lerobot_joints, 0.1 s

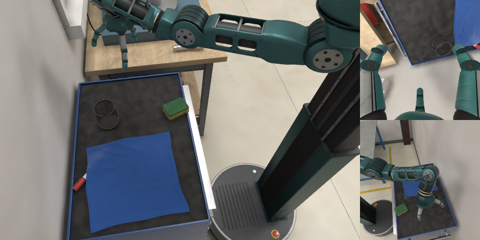R joints 27 79 30 -35 -110 -80, 607 -323 277, 19 1 -98, 71 69 14, 148, tips 0 -84 153, 73 42 153, -73 42 153. Torso joints 820. Camera 508 458 927, -9 -56 -82, -99 15 0
{"j1.pos": 27.3, "j2.pos": 78.8, "j3.pos": 29.8, "j4.pos": -34.7, "j5.pos": -109.8, "j6.pos": -80.4, "grip.pos": 100, "thumb_x.pos": 0.0, "thumb_y.pos": -84.2, "thumb_z.pos": 152.5, "index_x.pos": 72.7, "index_y.pos": 42.0, "index_z.pos": 152.6, "middle_x.pos": -72.7, "middle_y.pos": 42.0, "middle_z.pos": 152.6, "t1.pos": 820.4}

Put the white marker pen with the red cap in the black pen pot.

{"j1.pos": 22.3, "j2.pos": 79.1, "j3.pos": 32.0, "j4.pos": -33.8, "j5.pos": -108.3, "j6.pos": -83.2, "grip.pos": 100, "thumb_x.pos": 0.0, "thumb_y.pos": -84.1, "thumb_z.pos": 152.6, "index_x.pos": 72.7, "index_y.pos": 42.0, "index_z.pos": 152.6, "middle_x.pos": -72.7, "middle_y.pos": 42.0, "middle_z.pos": 152.6, "t1.pos": 820.5}
